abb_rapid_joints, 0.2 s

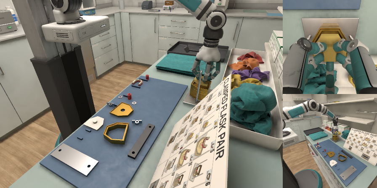R joints 0 66 57 0 59 -27, 756 5 121, -3 -1 -100, 89 46 -3, 29, tips 0 -23 146, 22 -7 146, 12 16 146, -13 19 146, -19 -6 146. Torso joints 730. Base. Camera 739 -759 496, -31 78 -54, 94 35 -4
MoveAbsJ [-0.5,66.0,56.6,-0.4,58.6,-26.9], vmax, fine, tool0;
g_MoveTo 28.6;
Set_thumb [0.0,-23.4,145.9];
Set_index [22.3,-6.5,145.8];
Set_middle [12.0,16.2,146.5];
Set_ring [-13.4,19.0,146.5];
Set_little [-19.3,-6.2,146.3];
Set_torso [730.0];
Set_base [0.0,0.0,0.0];

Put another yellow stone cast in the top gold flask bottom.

MoveAbsJ [-0.4,64.1,60.7,0.0,54.1,-27.7], vmax, fine, tool0;
g_MoveTo 13.7;
Set_thumb [0.0,-11.0,139.8];
Set_index [3.5,-4.5,136.0];
Set_middle [-1.8,5.0,137.5];
Set_ring [-0.6,2.6,135.4];
Set_little [-5.2,2.8,138.2];
